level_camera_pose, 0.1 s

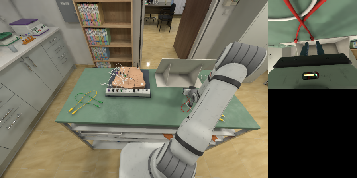R 445 659 588, 11 58 81, -99 0 14, 26. Base. Head 0 48. Camera 690, 0 74 67, 100 0 0
R611665397511558581401500514026 B500500500 E500500

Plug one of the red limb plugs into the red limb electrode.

R611667397507557582400500509026
